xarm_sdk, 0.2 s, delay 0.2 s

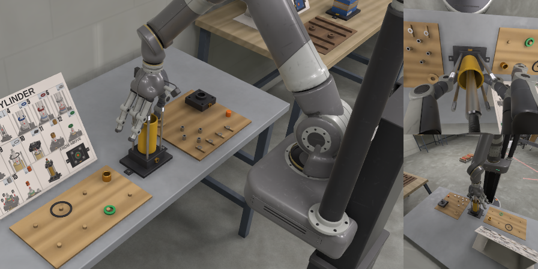R 587 31 165, 1 4 -100, 0 100 4, 52, tips 0 -39 175, 30 101 174, 0 36 178, -30 95 176. Base. Camera -253 967 1101, 44 -65 -62, -78 -62 10
arm.set_servo_cartesian([587.2, 31.1, 165.0, 177.8, 0.5, 179.8])
arm.set_gripper_position(288)
arm.move_thumb(0.0, -38.9, 175.4)
arm.move_index(30.3, 101.3, 174.4)
arm.move_middle(0.0, 36.0, 177.6)
arm.move_ring(-30.3, 95.4, 176.4)
base.move(0.0, 0.0, 0.0)

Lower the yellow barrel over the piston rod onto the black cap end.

arm.set_servo_cartesian([587.8, 30.4, 163.4, 178.0, 0.6, 179.9])
arm.set_gripper_position(209)
arm.move_thumb(0.0, -29.9, 173.4)
arm.move_index(30.3, 103.3, 173.4)
arm.move_middle(0.0, 22.0, 173.6)
arm.move_ring(-30.3, 95.3, 176.5)
